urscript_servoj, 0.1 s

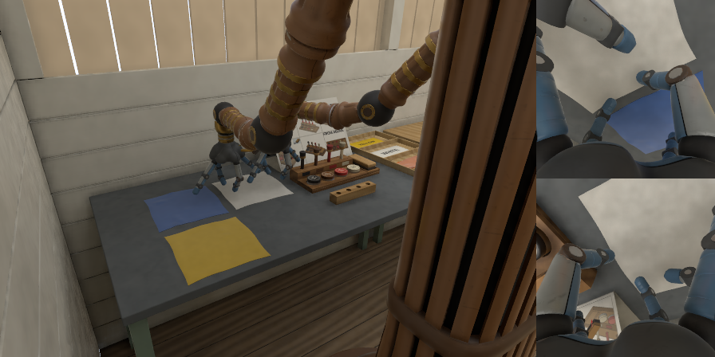R joints -14 34 -2 55 1 -88 1, 756 -55 44, 0 0 -100, 96 27 0, 56, tips 0 -38 179, 146 0 158, 0 38 179, -146 0 157. L joints -7 32 0 58 0 -89 17, 765 153 42, 0 0 -100, -99 -16 0, 56, tips 0 38 179, 145 0 159, 0 -38 179, -146 0 157. Torso joints 552. Base. Camera -375 646 640, 78 -46 -42, -51 -86 -1
servoj([-0.2489, 0.5939, -0.0406, 0.9520, 0.0243, -1.5418, 0.0134]) # right
rq_move(182) # right
set_thumb([0.000, -0.038, 0.179]) # right
set_index([0.146, 0.000, 0.158]) # right
set_middle([0.000, 0.038, 0.179]) # right
set_ring([-0.146, 0.000, 0.157]) # right
servoj([-0.1288, 0.5580, -0.0017, 1.0075, -0.0018, -1.5599, 0.2923]) # left
rq_move(182) # left
set_thumb([0.000, 0.038, 0.179]) # left
set_index([0.145, 0.000, 0.159]) # left
set_middle([0.000, -0.038, 0.179]) # left
set_ring([-0.146, 0.000, 0.157]) # left
set_torso([0.552])
set_base([0.000, 0.000, 0.0000])

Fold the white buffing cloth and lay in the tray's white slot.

servoj([-0.2508, 0.5928, -0.0368, 0.9644, 0.0221, -1.5519, 0.0123]) # right
set_index([0.147, 0.000, 0.157]) # right
set_ring([-0.146, 0.000, 0.158]) # right
servoj([-0.1265, 0.5548, -0.0040, 1.0247, -0.0005, -1.5728, 0.2921]) # left
set_index([0.146, 0.000, 0.158]) # left
set_ring([-0.146, 0.000, 0.158]) # left
set_torso([0.543])
